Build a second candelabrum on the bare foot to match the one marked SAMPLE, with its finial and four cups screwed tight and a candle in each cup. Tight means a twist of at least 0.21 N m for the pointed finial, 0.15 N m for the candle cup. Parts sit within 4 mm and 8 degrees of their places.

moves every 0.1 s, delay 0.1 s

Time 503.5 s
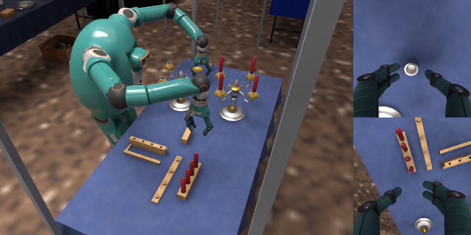C542 R523718478500600500421500561043t500469645i512530647m488530646e449665466 L538766654500600500599500486052t500535645i512467647m488466646e491681707

L499514499
L500511500
L500507501
L499504500
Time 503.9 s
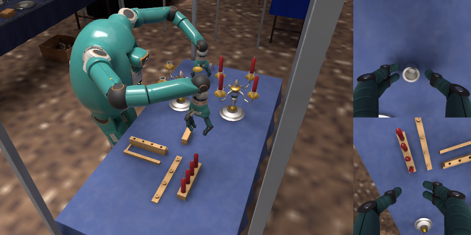C542 R523718478500600500421500561043t500469645i512530647m488530646e449665466 L538772654500600500599500486052t500535645i512467647m488466646e491685706

hold
L500501500
Lt500496500i500505500m500504500
Lt500495500m500505500
Li500505500
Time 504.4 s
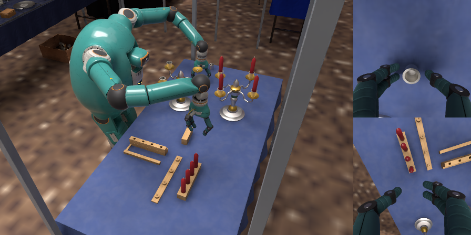C542 R523718478500600500421500561043t500469645i512530647m488530646e449665466 L538773654500600500599500486051t500535645i512467647m488467646e491685706

Lt500495500i500506500m500505500
Lt500495500i500506500m500505500
Lt500495500i500506500m500505500
Lt500495500i500506500m500505500
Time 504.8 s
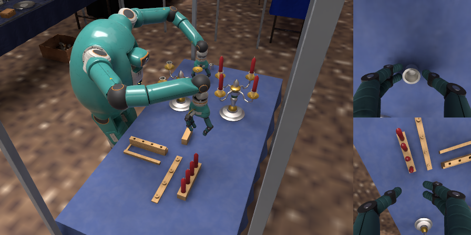C542 R523718478500600500421500561043t500469645i512530647m488530646e449665466 L538773654500600500599500486038t500528645i512474647m488473646e491685706

Lt500495500i500506500m500505500
Lt500495500i500506500m500505500
Lt500495500i500506500m500505500
Lt500495500i500501499m500505500
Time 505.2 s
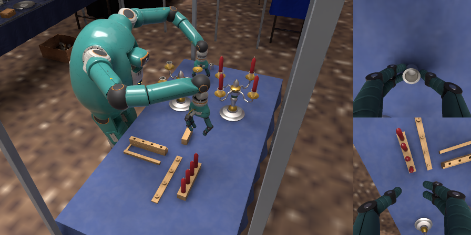C542 R523718478500600500421500561043t500469645i512530647m488530646e449665466 L538773654500600500599500486026t500522645i512480647m488478646e491685706

Lt500501500i500500499m500505500
Lt500499500i500503499m500501500
Lt500490496i500511497m500506497
Lt500481493i500516495m500511496
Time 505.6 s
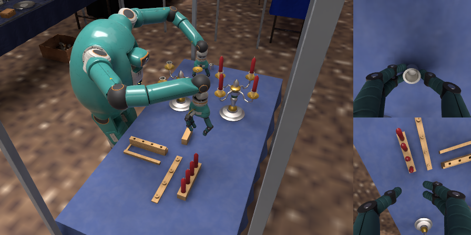C542 R523718478500600500421500561043t500469645i512530647m488530646e449665466 L538773654500600500599500486024t500522646i512481647m488481647e491685706

L500499500t500480492i500516495m500513495
L500497500
L500493500i500516494
L500490500t500481492i500517494m500513495
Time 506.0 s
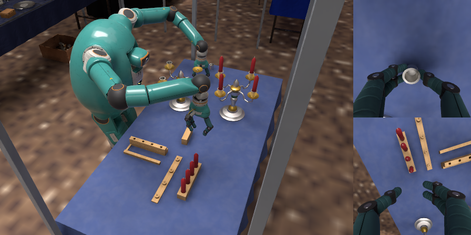C542 R523718478500600500421500561043t500469645i512530647m488530646e449665466 L538772654500600500599500486020t500519645i512482647m488483646e491685706

L500485500m500514495
L500482500t500479491i500518493m500515495
L501485500t500477489i500520492m500517494
L501491500t500475488i500521491m500517493
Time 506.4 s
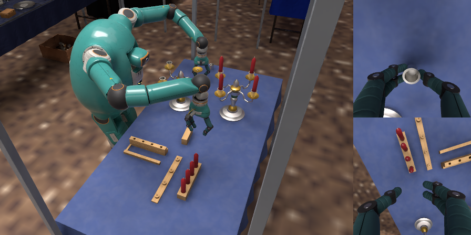C542 R523718478500600500421500561043t500469645i512530647m488530646e449665466 L538766654500600500599500486020t500519645i512482647m488483646e491682707

L500496500
Lt500476489m500518493
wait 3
L499499500
L499499499
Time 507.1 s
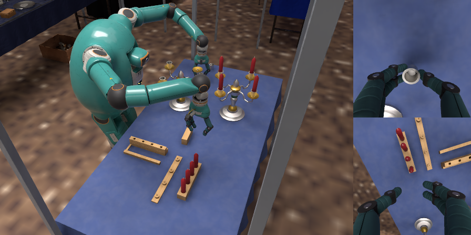C542 R523718478500600500421500561043t500469645i512530647m488530646e449665466 L538764654500600500599500486019t500519645i512482647m488483646e491681707

hold
hold
hold
L499493498500498500500
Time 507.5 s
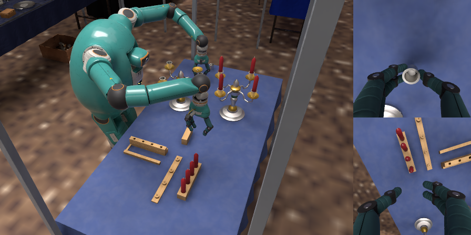C542 R523718478500600500421500561043t500469645i512530647m488530646e449665466 L537764654500600500599500486019t500519645i512482647m488483646e491681707

L499485495500496500500
L499472490500491501500
L499462486500487501500
L498454483500484500500
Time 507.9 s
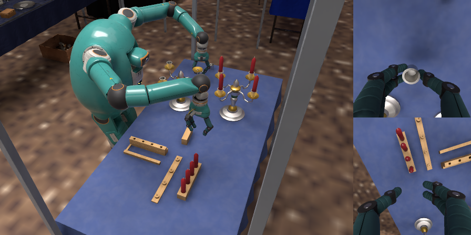C542 R523718478500600500421500561043t500469645i512530647m488530646e449665466 L537755651500600500600500496019t500519645i512482647m488483646e491678707

L497450483500482501500e505476495
L497447482500481501500e506475492
L498447481500481501500e506477490
L498447480500482501500
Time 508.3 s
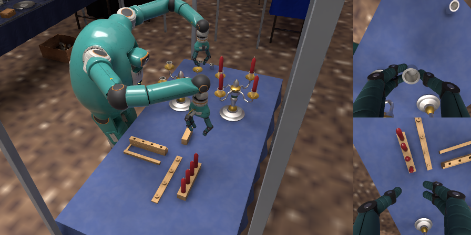C542 R523718478500600500421500561043t500469645i512530647m488530646e449665466 L536733643499600500597501523019t500519645i512482647m488483646e493669705

L497450480500482501500
L496455477500482501500
L495461472500482501500
L494474464500482501500
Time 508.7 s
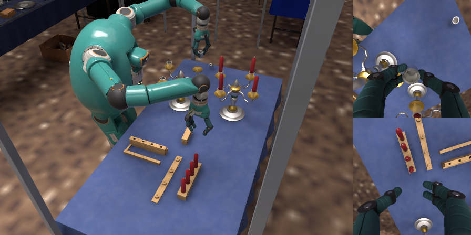C542 R523718478500600500421500561043t500469645i512530647m488530646e449665466 L535713634498600499588502548019t500519645i512482647m488483646e496660699

L493485456500481501500
L492493450500481501500
L492497447500482500500
L492500446500482500500
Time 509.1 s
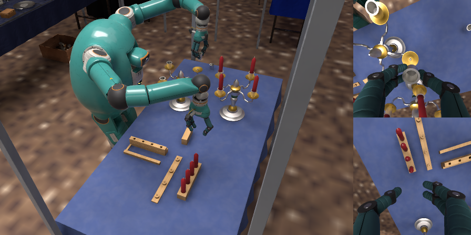C542 R523718478500600500421500561043t500469645i512530647m488530646e449665466 L531707614497600499571503571019t500519645i512482647m488483646e503656685

L493503446500482500500
L494507449500482500500
L494510453499483500500
L494512460499485500500
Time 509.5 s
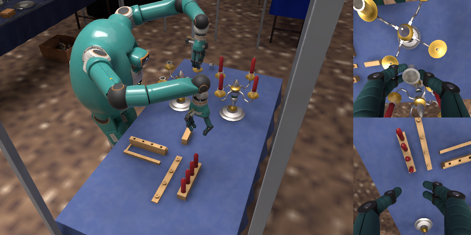C542 R523718478500600500421500561043t500469645i512530647m488530646e449665466 L529709591497600499549502587019t500519645i512482647m488483646e508656666

L495513467500488500500
L496512474500490500500
L496510479499492500500
L497507486499495500500
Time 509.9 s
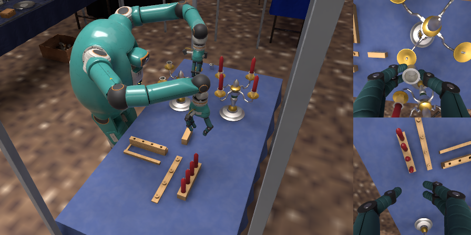C542 R523718478500600500421500561043t500469645i512530647m488530646e449665466 L527714578497600498533502594019t500519645i512482647m488483646e509658652

L499505492500497500500
L500502496
L499501498499499500500
L499500499
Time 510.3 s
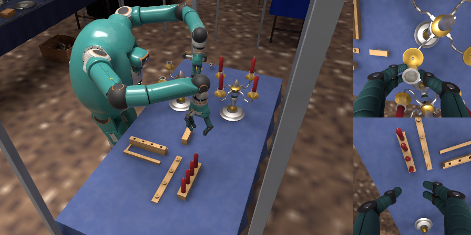C542 R523718478500600500421500561043t500469645i512530647m488530646e449665466 L526716574497600498529503596019t500519645i512482647m488483646e509659648

L500500500500500500500
hold
hold
L497503502
L493506504
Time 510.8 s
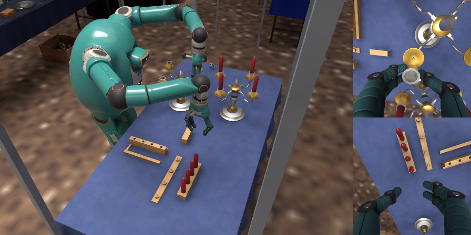C542 R523718478500600500421500561043t500469645i512530647m488530646e449665466 L526716574497600498529503596019t500519645i512482647m488483646e509659648

L492509506500500499500
L492510505
L495508503
L498505501
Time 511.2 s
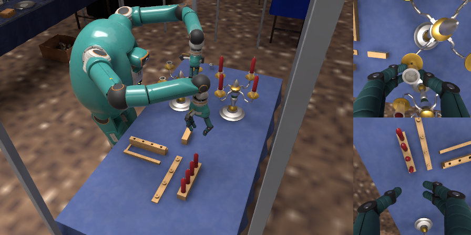C542 R523718478500600500421500561043t500469645i512530647m488530646e449665466 L523720576498600498529503596019t500519645i512482647m488483646e509661651

hold
L500501500
L500501500
hold
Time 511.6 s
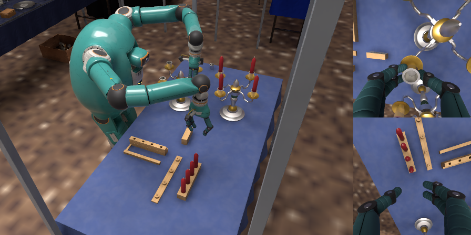C542 R523718478500600500421500561043t500469645i512530647m488530646e449665466 L522721576498600498529503596019t500519645i512482647m488483646e509662651

hold
hold
L499500500
L499501499
L499502499
